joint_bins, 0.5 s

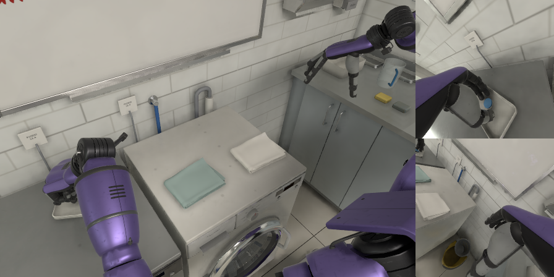R joints 82 58 -55 129 72 -87 45, 651 -301 234, 0 0 -100, 94 35 0, 168, tips 26 -18 216, 37 182 218, 7 183 219, -22 184 213, -49 181 180. L joints 44 54 -20 89 32 -87 47, 836 774 33, 0 0 -100, -77 -64 0, 49, tips 26 -44 217, 42 -120 219, 11 -120 219, -17 -71 107, -39 -70 96. Torso joints 406. Camera 60 766 898, 61 -43 -67, -57 -82 1

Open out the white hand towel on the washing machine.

128 128 128 128 128 128 128 255 128 128 128 128 128 128 128 128 128 128 128 128 128 128 128 129 128 128 129 129 126 128 85 128 131 128 128 126 128 128 126 128 128 128 133 129 129 135 128
